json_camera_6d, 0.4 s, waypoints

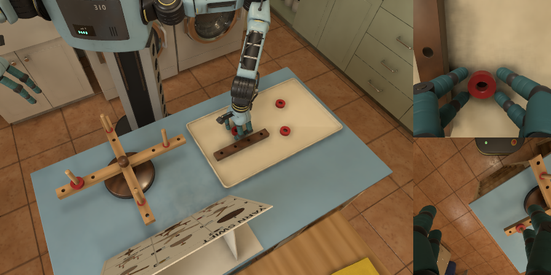R -530 -120 773, -1 55 84, 100 5 -3, 112, tips 19 -66 131, 19 66 131, -19 66 131, -19 -66 131. L 110 -29 1059, -1 55 83, -53 -71 47, 34, tips 19 25 131, 19 -25 131, -19 -26 131, -19 25 131. Base. Camera 1689, 1 -55 -83
{"right": {"position": [-0.530, -0.120, 0.773], "rotation": [0.061, -0.834, 0.549, 0.998, 0.055, -0.028], "gripper": 0.112, "thumb": [0.019, -0.066, 0.131], "index": [0.019, 0.066, 0.131], "middle": [-0.019, 0.066, 0.131], "ring": [-0.019, -0.066, 0.131]}, "left": {"position": [0.110, -0.029, 1.059], "rotation": [-0.847, 0.439, -0.301, -0.532, -0.707, 0.466], "gripper": 0.034, "thumb": [0.019, 0.025, 0.131], "index": [0.019, -0.025, 0.131], "middle": [-0.019, -0.026, 0.131], "ring": [-0.019, 0.025, 0.131]}, "base": [0.000, 0.000, 0.000]}

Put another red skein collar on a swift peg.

{"right": {"position": [-0.531, -0.120, 0.773], "rotation": [0.061, -0.833, 0.549, 0.998, 0.054, -0.029], "gripper": 0.112, "thumb": [0.019, -0.066, 0.131], "index": [0.019, 0.066, 0.131], "middle": [-0.019, 0.066, 0.131], "ring": [-0.019, -0.066, 0.131]}, "left": {"position": [0.110, -0.029, 1.059], "rotation": [-0.847, 0.438, -0.301, -0.532, -0.707, 0.466], "gripper": 0.023, "thumb": [0.019, 0.018, 0.131], "index": [0.019, -0.018, 0.131], "middle": [-0.019, -0.020, 0.131], "ring": [-0.019, 0.019, 0.131]}, "base": [0.000, 0.000, 0.001]}
